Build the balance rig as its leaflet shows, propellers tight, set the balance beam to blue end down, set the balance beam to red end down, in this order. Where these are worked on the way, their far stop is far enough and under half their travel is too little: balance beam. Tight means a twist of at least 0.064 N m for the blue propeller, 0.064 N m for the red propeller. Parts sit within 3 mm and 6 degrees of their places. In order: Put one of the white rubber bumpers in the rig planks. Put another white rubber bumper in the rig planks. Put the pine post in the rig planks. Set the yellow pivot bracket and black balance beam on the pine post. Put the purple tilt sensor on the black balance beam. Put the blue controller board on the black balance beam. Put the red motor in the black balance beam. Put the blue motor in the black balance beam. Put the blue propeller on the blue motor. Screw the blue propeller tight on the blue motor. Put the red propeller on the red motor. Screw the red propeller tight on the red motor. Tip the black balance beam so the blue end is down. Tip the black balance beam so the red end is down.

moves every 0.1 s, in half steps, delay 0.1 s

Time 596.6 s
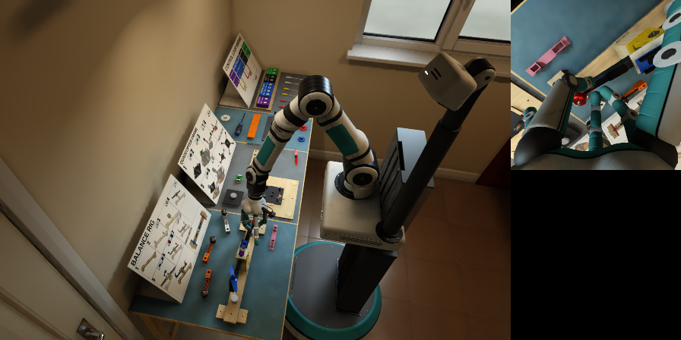C549 R501812444494594467402500519013t500485647i613463629m509512647r491512647l388464630e547660462

hold
R505484509t500497500m502503500r498503500
R505466518t500493500m504506500r496506500
R511454535t500490500m506508500r494508500
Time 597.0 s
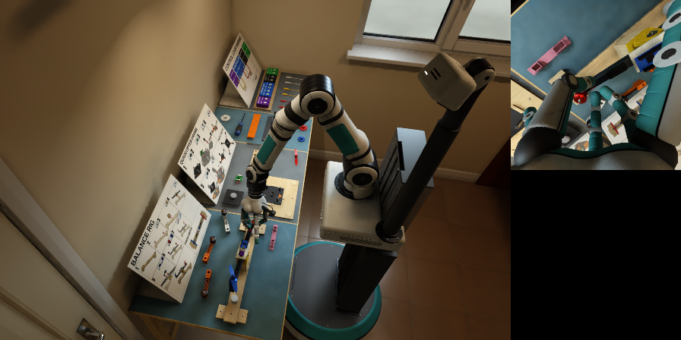C549 R501810445494594467402500519016t500484647i613463629m509513647r491513646l388464630e548660463

R518448549502500499500t500491500m505507500r495507500
R521452559511496499500
R521462563519492497500t500498500
R526472570525490496500
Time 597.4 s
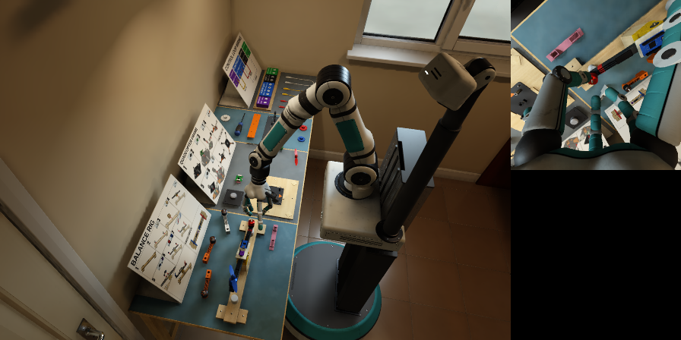C549 R504800456494596472401499517034t500474647i613463629m515520647r485520646l388464630e559654465

R531480578527490495500
R535490586525490496500
R536498589525490496500
R536502589523490497500
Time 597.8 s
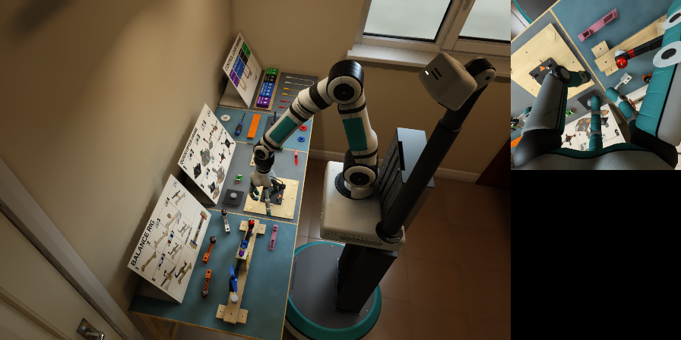C549 R511796474499599489400500509035t500474647i613463629m515521647r485521646l388464630e567650466

R536502589519490497500
R536504589511490499500
R538508588504488500500
R539510590504486498500
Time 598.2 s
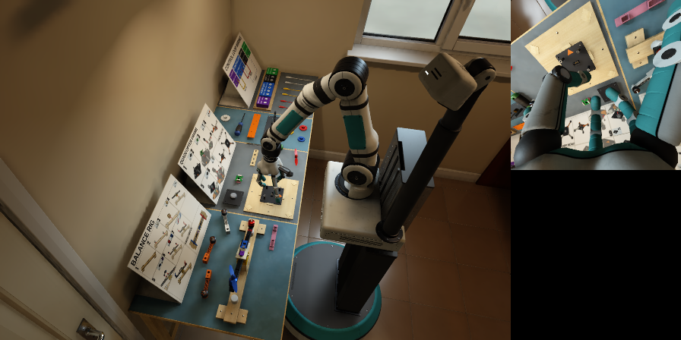C549 R519797494500600499400500501035t500474647i613463629m515521647r485521646l388464630e570650470

R539510590502486499500
R542512586502488499500
R544512586502488499500
R542514586503486501500
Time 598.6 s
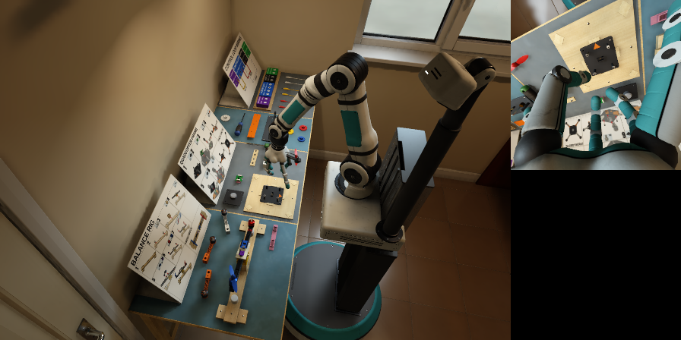C549 R528800513500600499400500491035t500474647i613463629m515521647r485521646l388464630e571651478

R541516589503486501500
R541518589502486499500
R543518588502488499500
R544518586502488499500
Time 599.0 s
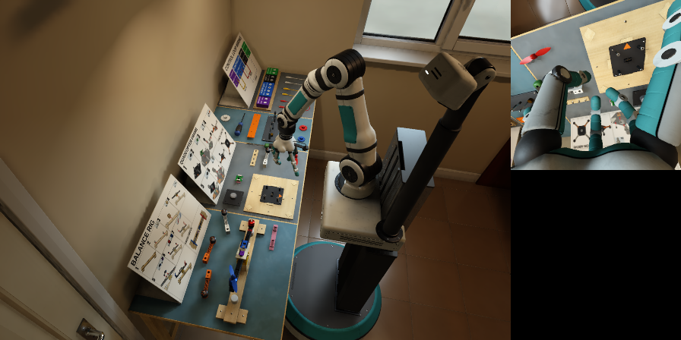C549 R537803532500600500402500481035t500474647i613463629m515521647r485521646l388464630e571654489

R543520584502490499500
R543524584502492499500
R543526584
R543530584502496499500
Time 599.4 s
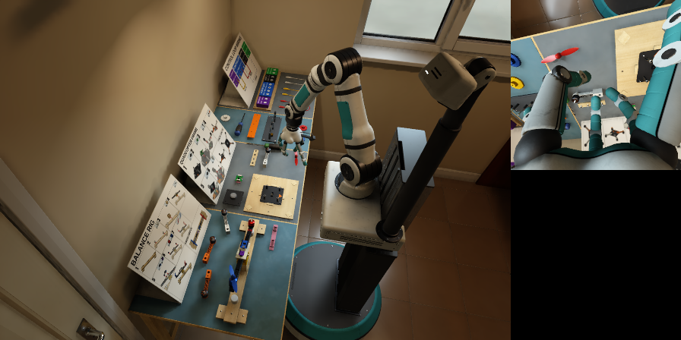C549 R546808551500600500403500474035t500474647i613463629m515521647r485521646l388464630e573659501

R544534581502494499500
R540546569502494499500
R535558556502494499500
R524560537
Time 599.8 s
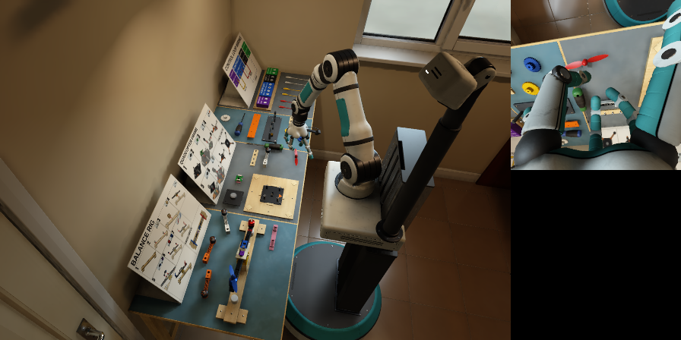C549 R555817568500600500404500471035t500474647i613463629m515521647r485521646l388464630e575668514

R513554520
R508544507
R505534502
R504516500
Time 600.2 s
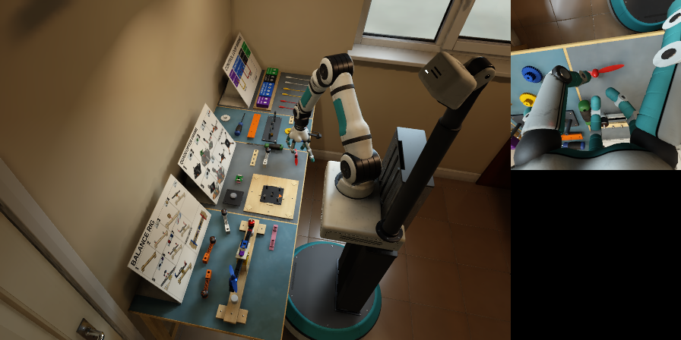C549 R558829572501600500405501470035t500474647i613463629m515521647r485521646l388464630e574677524

R502502499
R501498497
hold
hold
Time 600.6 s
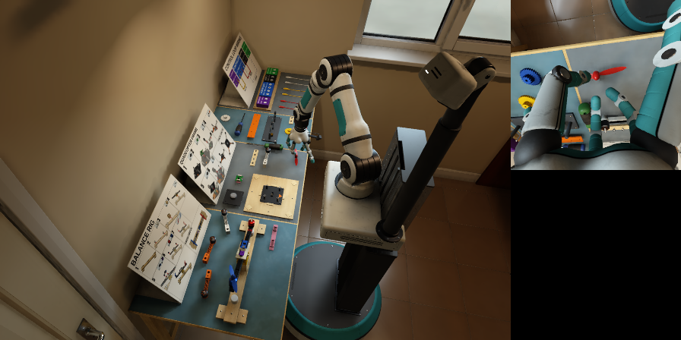C549 R558830573501600500405501470035t500474647i613463629m515521647r485521646l388464630e574679525

hold
hold
R500498496
R499498494
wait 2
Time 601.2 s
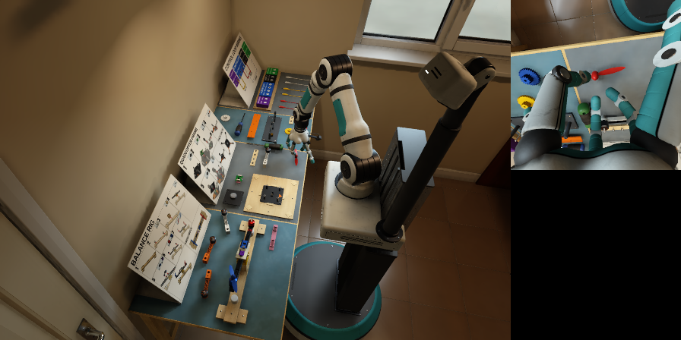C549 R558830572501600500405501470035t500474647i613463629m515521647r485521646l388464630e574679525

hold
R503508501
R504516503
R503522501
R499524498
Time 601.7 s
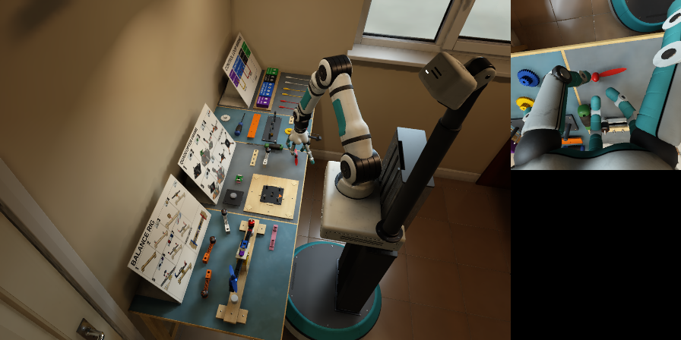C549 R558832572501600500405501470035t500474647i613463629m515521647r485521646l388464630e574680526

R499526498
R499524498
R500520500
R502516499
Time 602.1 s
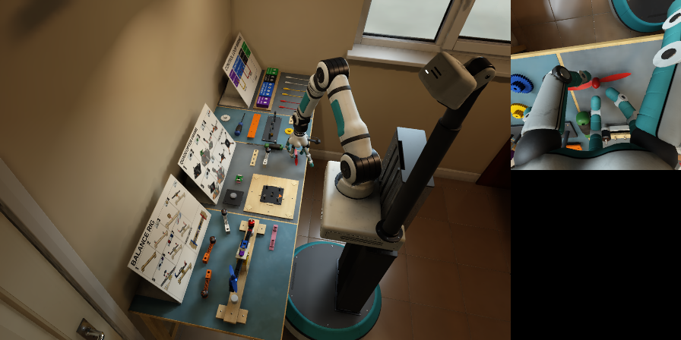C549 R558838573501600500405501470035t500474647i613463629m515521647r485521646l388464630e573685529

R504510498
R503504496
R501500497
hold
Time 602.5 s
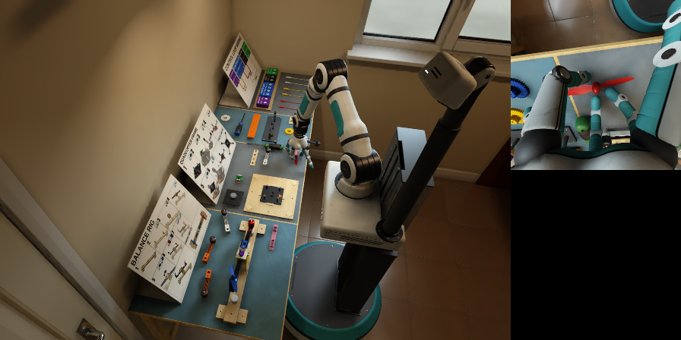C549 R558841573501600500405501470035t500474647i613463629m515521647r485521646l388464630e572687530

hold
Rt500502500m499499500r501499500
Rt500505500m497496500r503496500
Rt500505500
Rt500505500m497496500r503496500
Rt500505500m497496500r503496500
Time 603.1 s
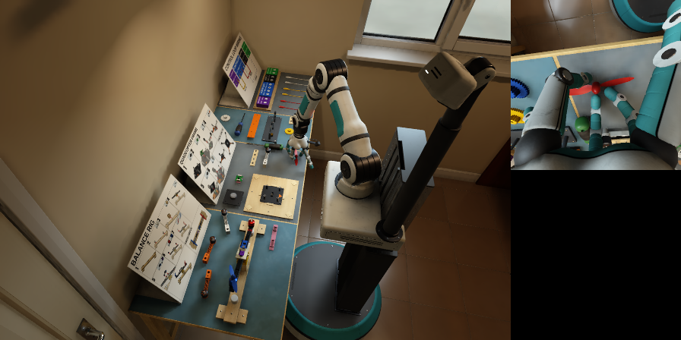C549 R558841573501600500405501470029t500478647i613463629m513518647r487518647l388464630e572687530

Rt500505500m497496500r503496500
Rt500505500m497496500r503496500
Rt500505500m497495500r503496500
Rt500505500m497495500r503496500
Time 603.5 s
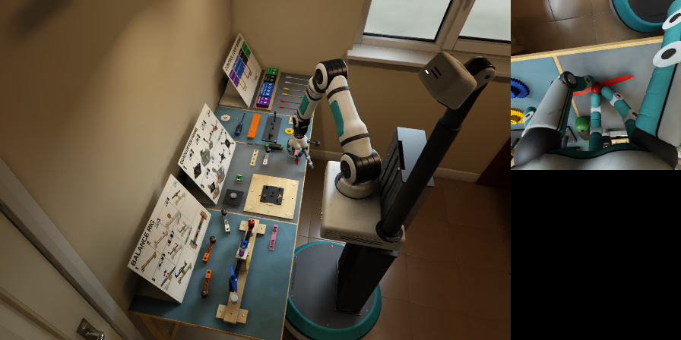C549 R558841573501600500405501470018t500484647i613463629m510514647r490514647l388464630e572687530

Rt500506500m497495500r503496500
Rt500502499m498498499r501499499
Rt500507495i498501502m495494495r504495496l502500501
Rt500512492i496501504m493490492r507491493l505501504
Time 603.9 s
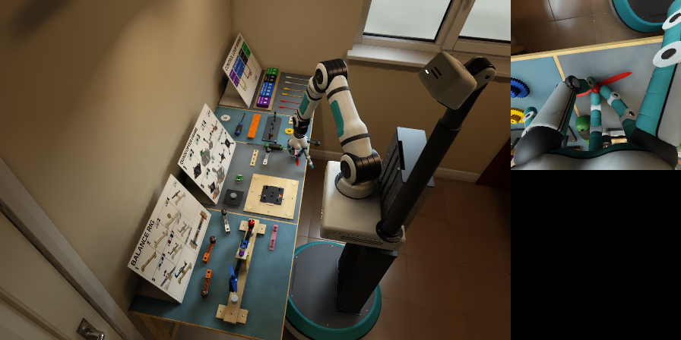C549 R558841573501600500405501470012t500487648i613463629m508511648r492512648l388464630e572686530

Rt500516490i494502505m491488491r508488492l506502505
Rt500515491i494502505m492488492l506502505
Ri494502505l506502505
Ri494502505l506502505
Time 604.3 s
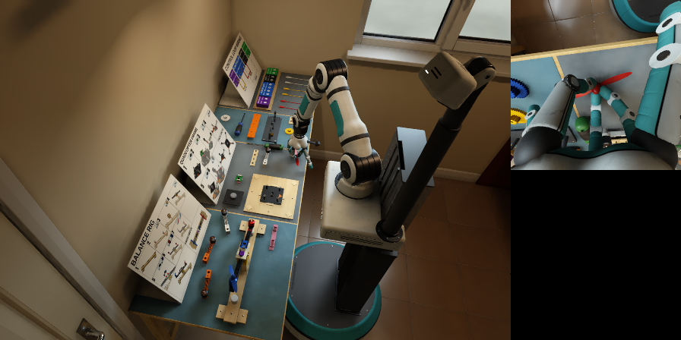C549 R558841573501600500405501470010t500488646i607465634m507511647r492511646l393465634e572687530

Ri494502504l506502504
R501494497i494502504l506502504
R501488497i494502504l506502504
R501482497i493502504l507502504
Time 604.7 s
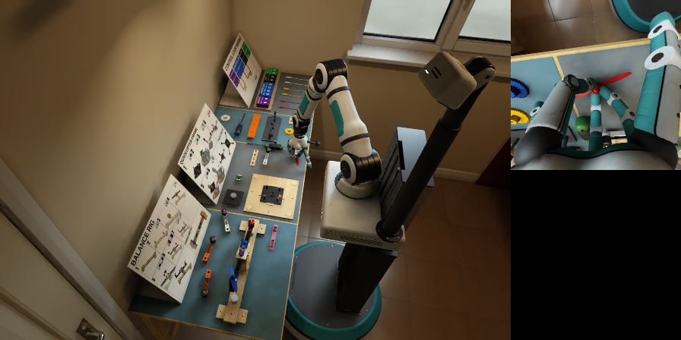C549 R558841573501600500405501470010t500488646i600467639m507511647r492511646l401468640e572686530

R499472494
R495452489i493502504
R492434484i494502503l504501502
R485426471498494501500
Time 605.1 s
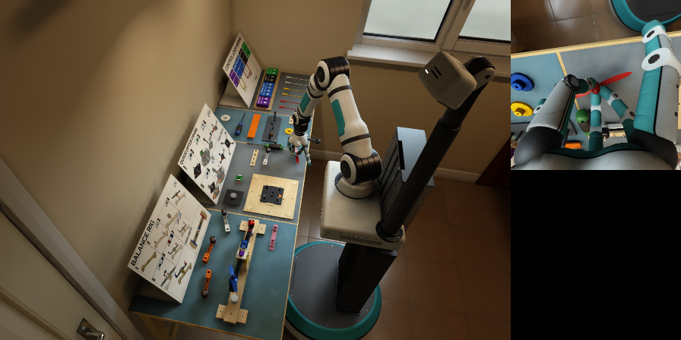C549 R558834572501600501405501470010t500488646i594470643m507511647r492511646l407470643e573681527

R480428461496488505500
R475436450494480505500
R471446443494472505500
R464454438495470507500
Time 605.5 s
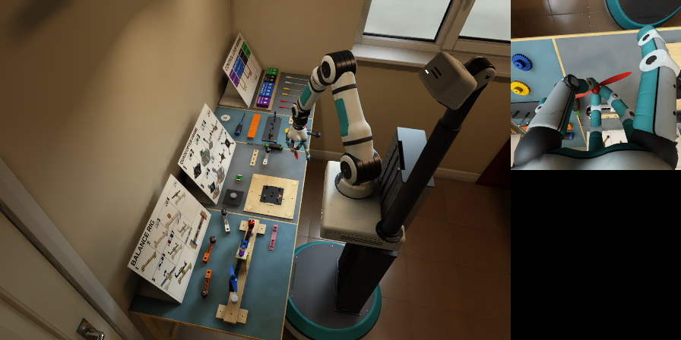C549 R553819564498600498408498461010t500488646i589471645m507511647r492511646l410470645e574669516

R458460431494474505500
R457462425494476505500
R458462422494476505500
R464466424494474505500
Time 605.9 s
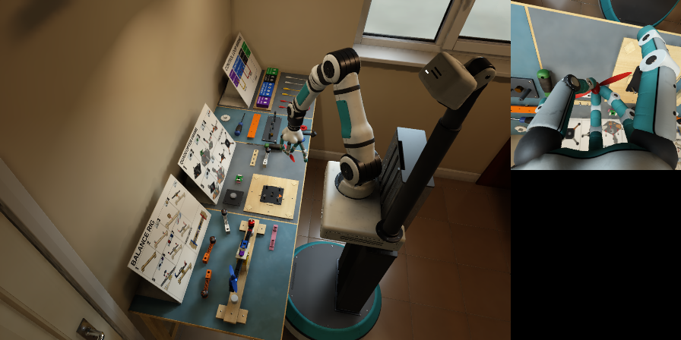C549 R544810549495600494418492443010t500488646i589471645m507511647r492511646l410470645e573661504

R465472428493472508500
R463474427493472508500
R459476424492470506500
R457480421492470506500
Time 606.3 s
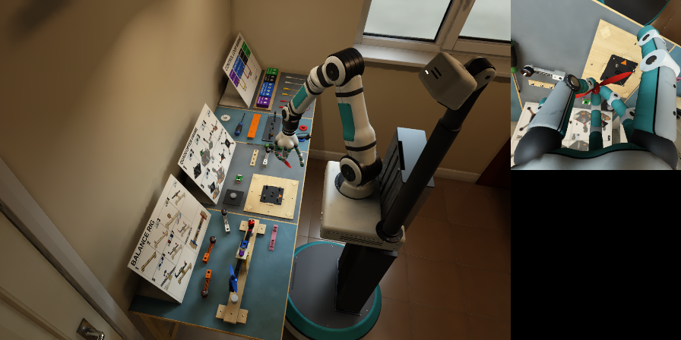C549 R535803532492599488432486428010t500488646i589471645m507511647r492511646l410470645e572656494

R457482421493470508500
R458482418493470508500
R458482418493470508500
R462482421490470507500
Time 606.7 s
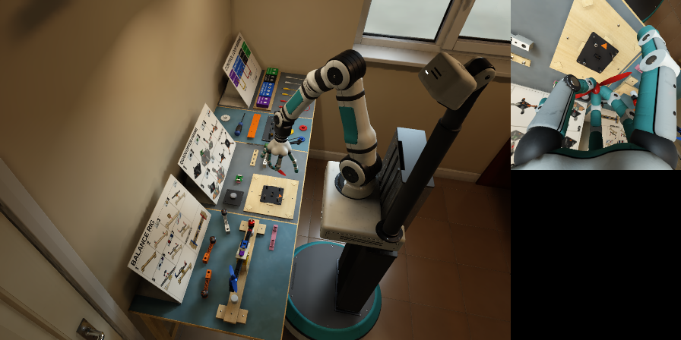C549 R526799514491598482452480415010t500488646i589471645m507511647r492511646l410470645e571653485

R463482427490470507500
R463486431493470508500
R463488431493472508500
R462490425494478505500m493488492l501501500
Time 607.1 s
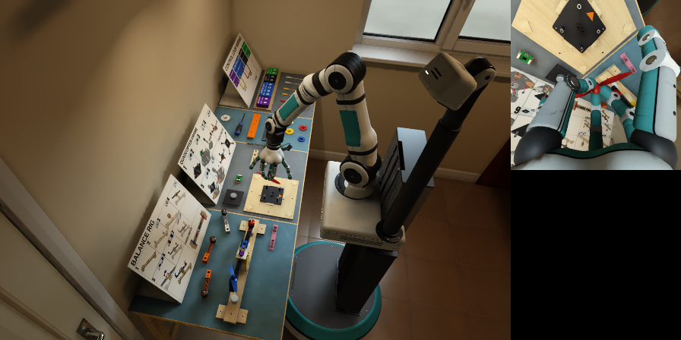C549 R517796497491596475474473407010t500488646i589471645m507510647r492511646l410470645e569652479

R458490418496484505500
R461494414496484505500
R465500414496484505500
R470520419496484505500
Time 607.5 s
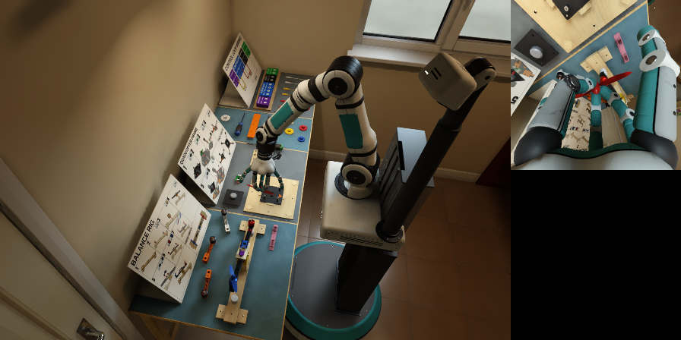C549 R508794479493595470489470405010t500488646i589471645m508510647r493511646l411471645e567651473

R474540428496486505500
R482552446496492502500
R488554463
R494544479499500503500
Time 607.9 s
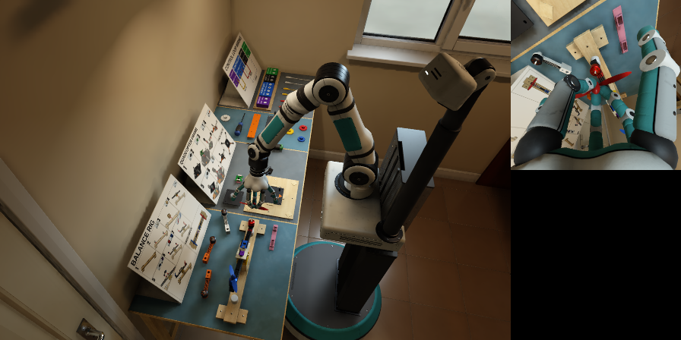C549 R502802462494594468499468405010t500488646i589471645m508510647r493511646l411471645e557655470

R498532487
R501516493
hold
hold
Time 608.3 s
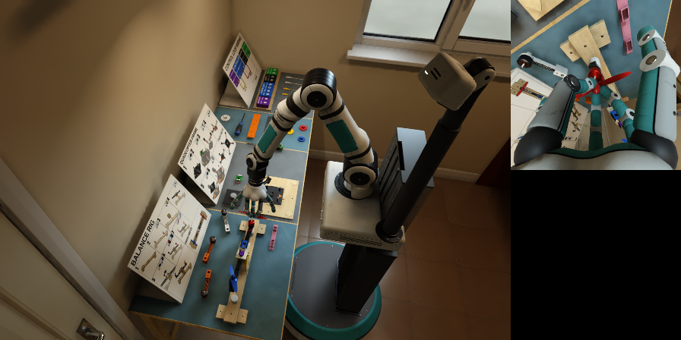C549 R501809459493594467500467405010t500488646i589471645m508510647r493511646l411471645e550659469

R502498504
Rm493488492r506488492
hold
hold
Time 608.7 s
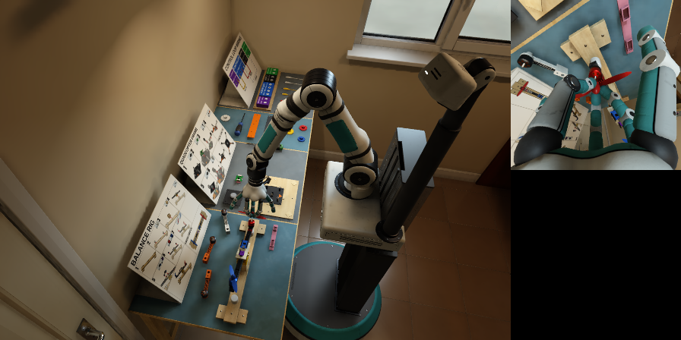C549 R500809459493594467499467405010t500488646i589471645m508510647r492511646l411471645e550659469

hold
R504498503
hold
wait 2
R503504501
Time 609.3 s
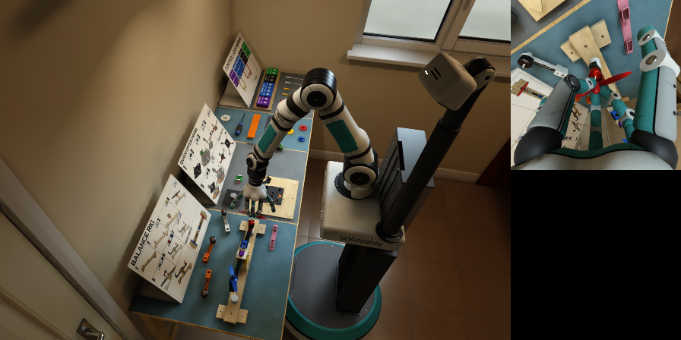C549 R501809459493594467499467405009t500488646i589471645m508510647r492511646l411471645e550659470

R502508499
R499512498
R501512497
R503510496
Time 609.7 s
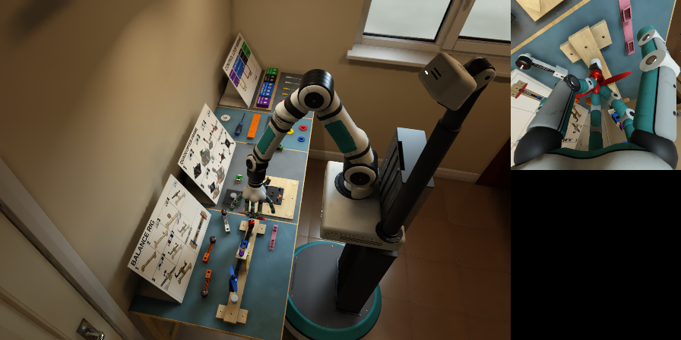C549 R500812458493594467499467406009t500488646i589471645m508510647r492511646l411471645e548660470

R503508496
R502506499
R502502499
hold
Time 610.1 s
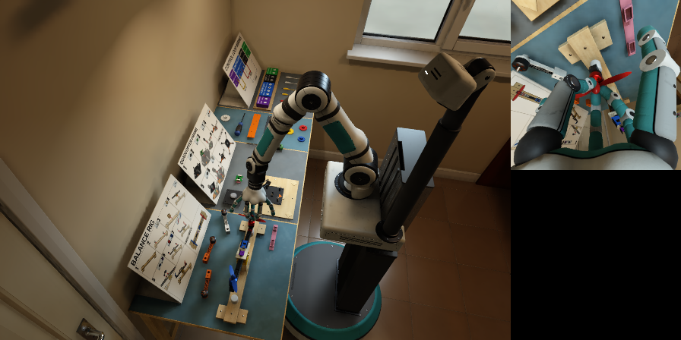C549 R500814458493594467499467405009t500488646i589471645m508510647r492511646l411471645e546662470

R503500501
hold
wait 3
R501500502
R500502500
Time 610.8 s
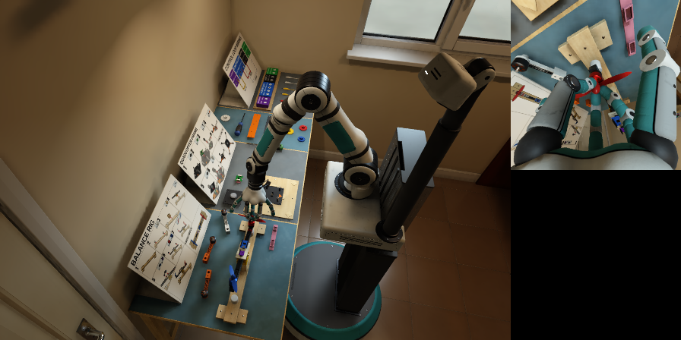C549 R500814457493594467499467405009t500488646i589471645m508510647r492511646l411471645e546662470

R502504499
R504504498
R504504498
R502504499
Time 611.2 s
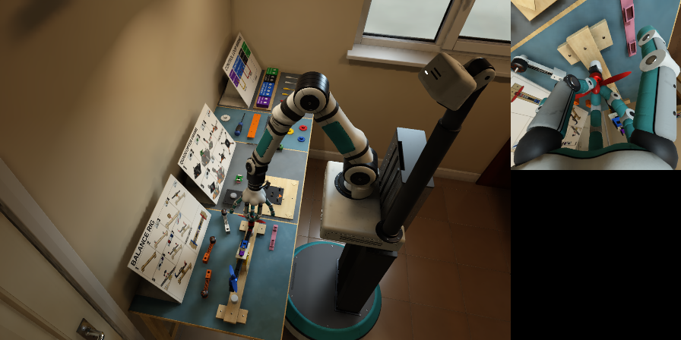C549 R500815457493594467500467405009t500488646i589471645m507510646r492510646l411471645e545662470

R500504500m494488493r506488493
R501502502
hold
hold
hold
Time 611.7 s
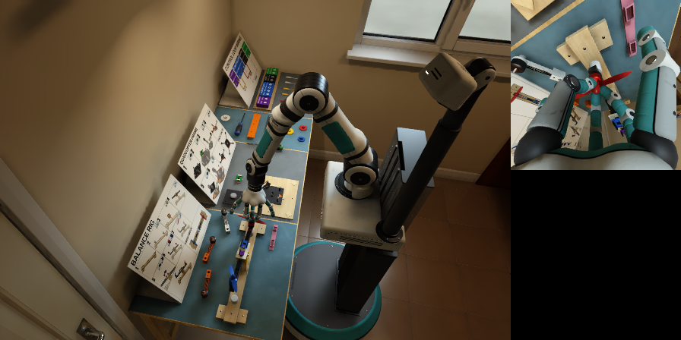C549 R500815457493594467500467406010t500488646i589471645m508510646r492511646l411471645e544663470

R498504501
R500506500
R500506500
hold
hold
R500508500
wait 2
R500506500
R498506501
hold
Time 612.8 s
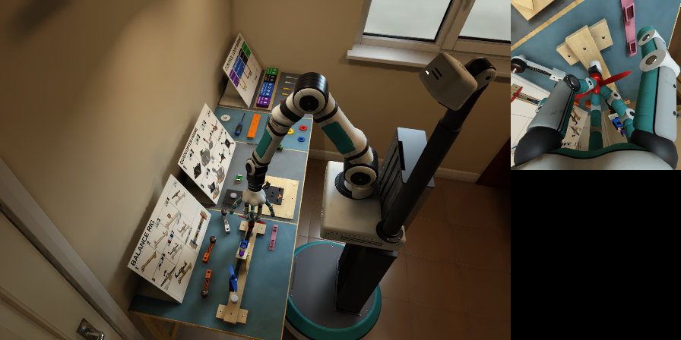C549 R500815457493594467500467406009t500488646i589471645m508510646r492511646l411471645e544663470

R498504501
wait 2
R497504499500514496500
R497504499497532490500
R497506499496548484500
